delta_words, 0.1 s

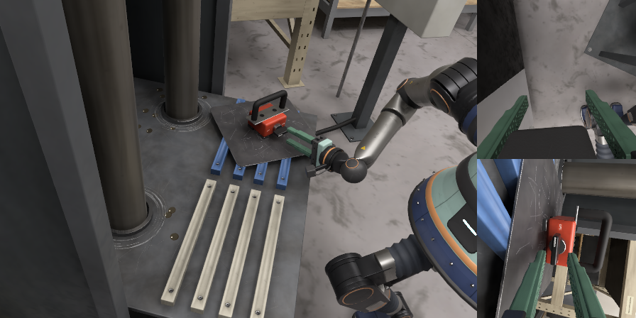R 230 746 887, -61 21 77, -13 -98 16, 30. L 230 547 -9, 0 100 0, -28 0 96, 80. Camera 1334, 7 69 72, 100 -10 0

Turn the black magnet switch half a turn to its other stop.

R left 9 down 6 away 12 tipaway 0
